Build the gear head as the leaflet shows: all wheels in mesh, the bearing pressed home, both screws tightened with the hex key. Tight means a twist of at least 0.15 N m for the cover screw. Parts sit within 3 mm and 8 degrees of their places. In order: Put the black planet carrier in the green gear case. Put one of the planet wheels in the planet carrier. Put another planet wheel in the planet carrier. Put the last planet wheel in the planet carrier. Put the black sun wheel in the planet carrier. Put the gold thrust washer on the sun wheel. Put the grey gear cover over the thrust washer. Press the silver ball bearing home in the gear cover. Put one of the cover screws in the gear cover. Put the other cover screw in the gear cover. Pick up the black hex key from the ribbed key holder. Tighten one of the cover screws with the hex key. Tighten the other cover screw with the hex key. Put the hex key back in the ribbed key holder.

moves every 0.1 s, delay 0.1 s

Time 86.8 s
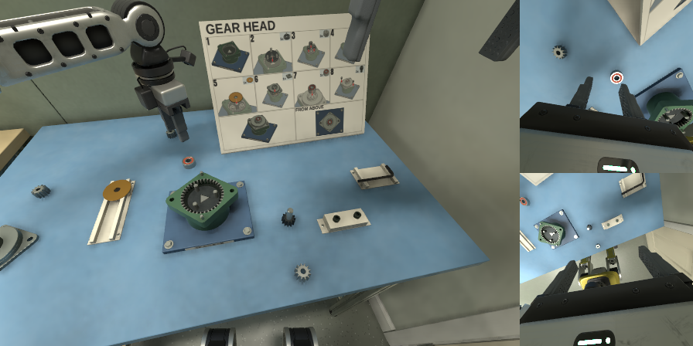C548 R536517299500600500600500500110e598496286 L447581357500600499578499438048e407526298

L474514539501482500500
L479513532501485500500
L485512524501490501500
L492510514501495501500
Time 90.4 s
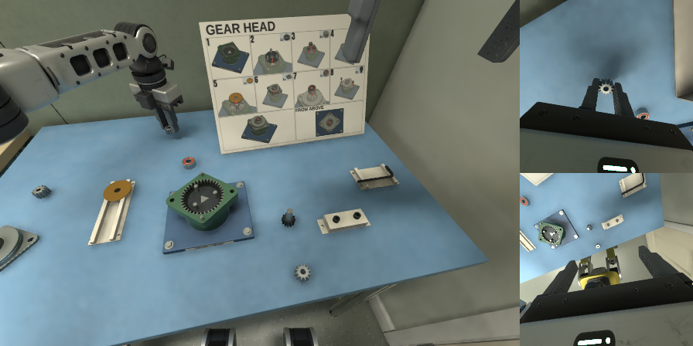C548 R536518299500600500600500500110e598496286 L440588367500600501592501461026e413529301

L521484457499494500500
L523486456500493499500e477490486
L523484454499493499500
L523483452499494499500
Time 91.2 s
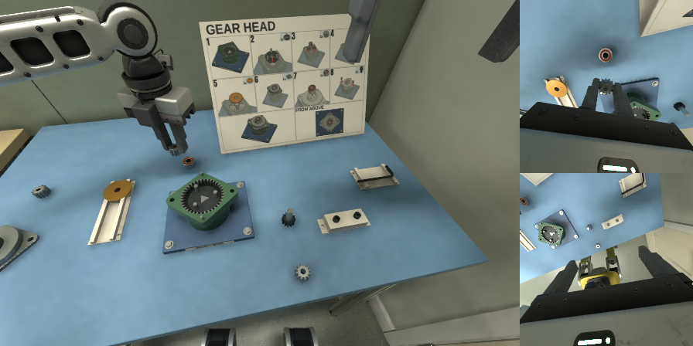C548 R536517299500600500600500500110e598496286 L460574327500600501598501480026e398521291

L524494452499493500500e502493501
L522496453499494499500e504494502
L518500460499495499500
L514503469499496500500
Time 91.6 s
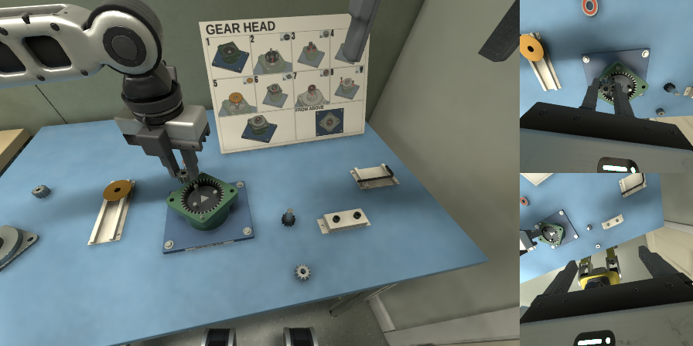C548 R536517299500600500600500500110e598496286 L470573307500600500599500489026e399519291

L509505483500497500500
L505505494
L501504498
hold
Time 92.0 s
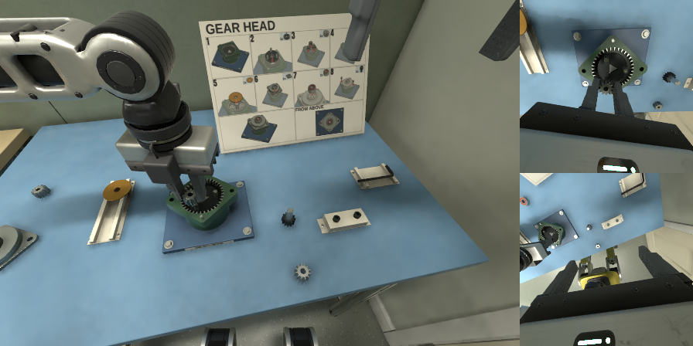C548 R536517299500600500600500500110e598496286 L472574302500600500600500492026e401520293

hold
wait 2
L500501501
L500503501
L500504500
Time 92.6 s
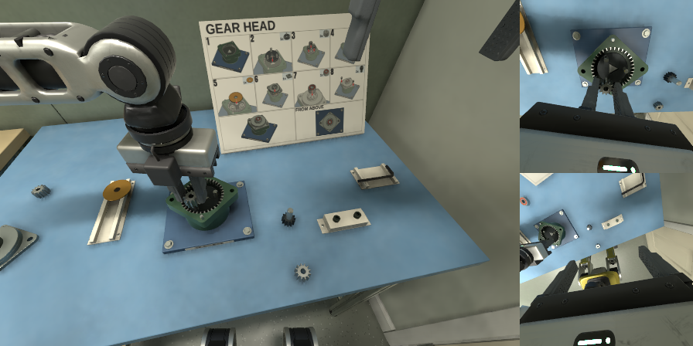C548 R536517299500600500600500500110e598496286 L472576302500600500600500492026e400520293

L500505500
L500505500500499500500
L500504499
L500504499
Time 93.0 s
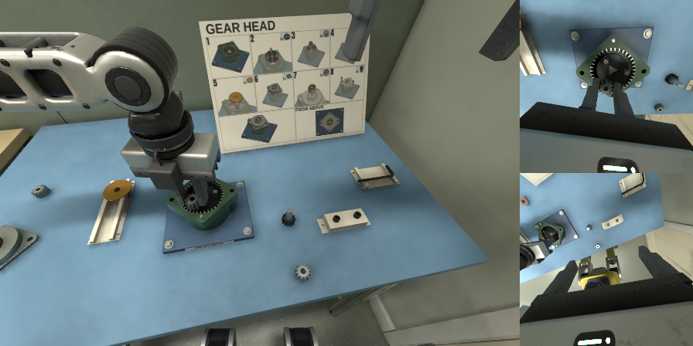C548 R536517299500600500600500500110e598496286 L472577302500600500600500493026e400521293

L500505499
L500505499
L500504499
L500504499
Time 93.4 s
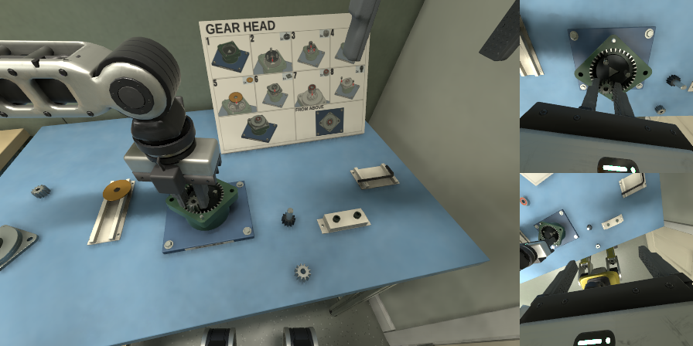C548 R536517299500600500600500500110e598496286 L472579302500600501600500493026e400522293

L501504499
hold
L500500500
L500500499
hold
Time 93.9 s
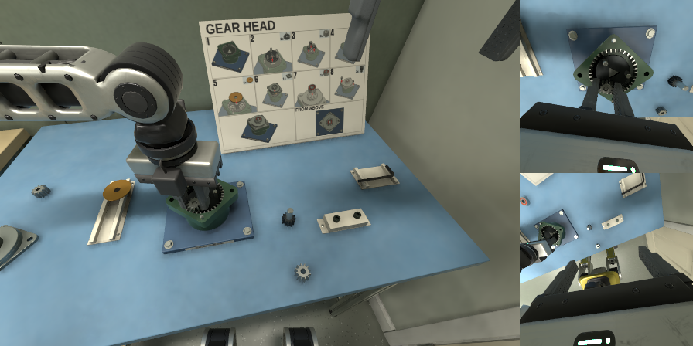C548 R536517299500600500600500500110e598496286 L472580302500600500600500493026e401522293

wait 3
L500500499500500500514
L500500499500500500507
hold
hold
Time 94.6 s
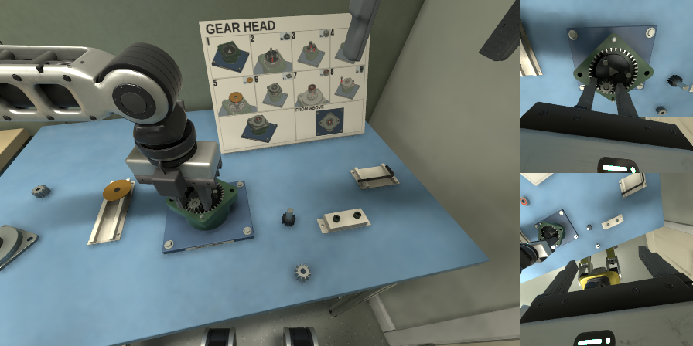C548 R536517299500600500600500500110e598496286 L472580302500600501600500493033e401522293

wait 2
L500496500
L499491500500500500507
L495486501
L488485502499500500512
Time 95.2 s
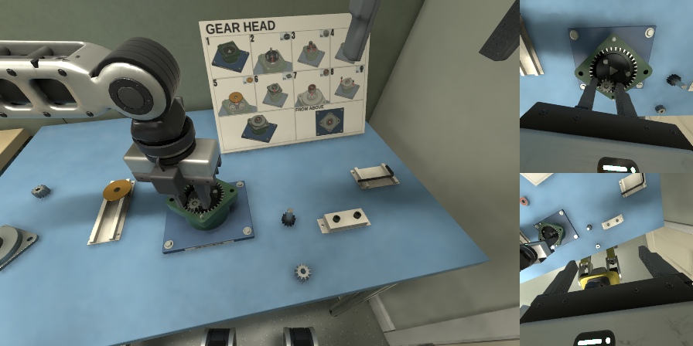C548 R536517299500600500600500500110e598496286 L471576302500600501600500493040e400521292

L474489505499499500500
L462495508500498500500
L453500508500497500500
L450503508500497500500
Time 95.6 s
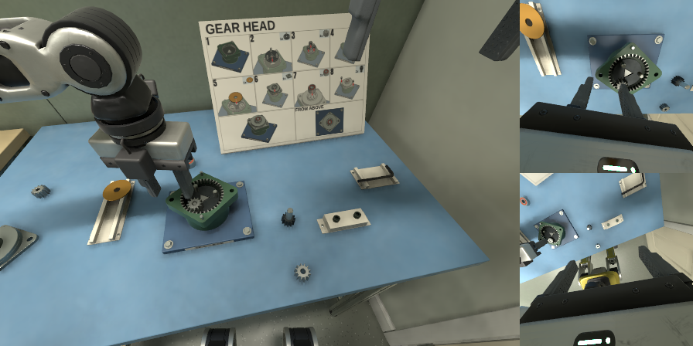C548 R536517299500600500600500500110e598496286 L459573304500600500600500495047e388522281

L449505510500498500500
L450507512500498501504
L451509511500497501500
L451509510500497501497
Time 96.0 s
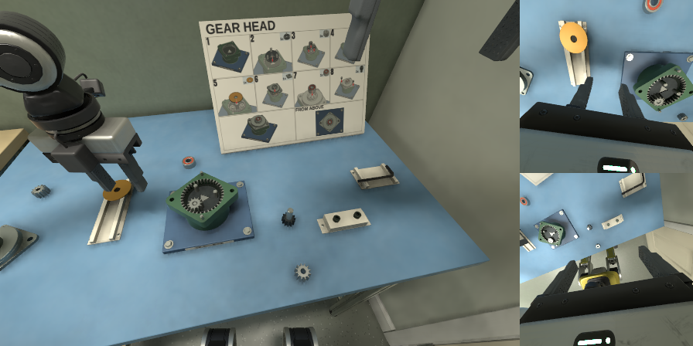C548 R536517299500600500600500500110e598496286 L436576309500600500600500499051e377526265

L451509510500497500500
L451509511500497500500
L451509511500497501500
L451509511501498501500
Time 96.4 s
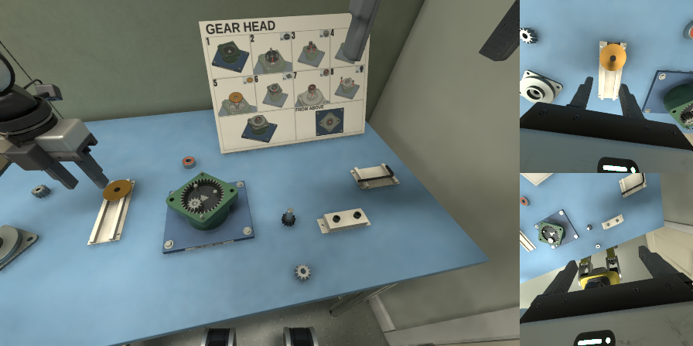C548 R536517299500600500600500500110e598496286 L414580314501600499600499503048e373528254

L450509511501498500500
L450509510500497500500
L451508509500497501500
L455508508500498501500
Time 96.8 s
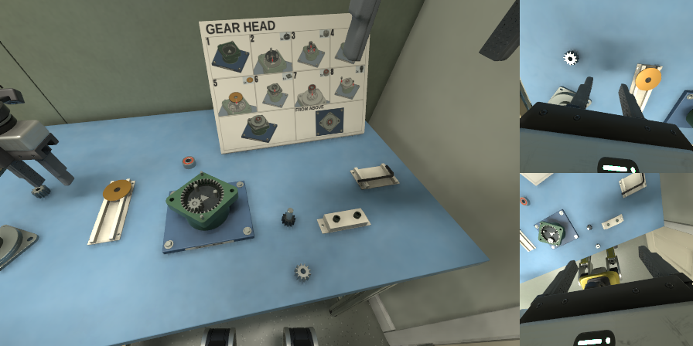C548 R536517299500600500600500500110e598496286 L389585319500600500600500507048e372529249

L465509506501498501500e500498499
L476510504
L488509502
L497507502
